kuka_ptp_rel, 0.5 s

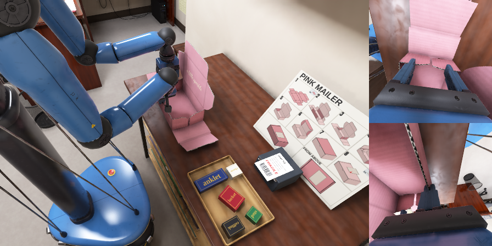R joints -27 2 93 23 -82 -62, 413 54 67, 2 45 -89, -100 3 -1, 3. L joints -8 10 91 0 -101 -83, 491 154 82, 0 0 -100, 100 -3 0, 74. Torso joints 749. Base. Camera 170 -642 764, 30 58 -76, 90 -44 3

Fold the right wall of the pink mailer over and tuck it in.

R: PTP_REL {A1 -0.03, A2 0.07, A3 -0.01, A4 -0.04, A5 -0.12, A6 0.24}
R: GRIP(28.5)
L: PTP_REL {A1 0.03, A2 -0.06, A3 -0.13, A4 0.07, A5 0.30, A6 -0.06}
L: GRIP(74.0)
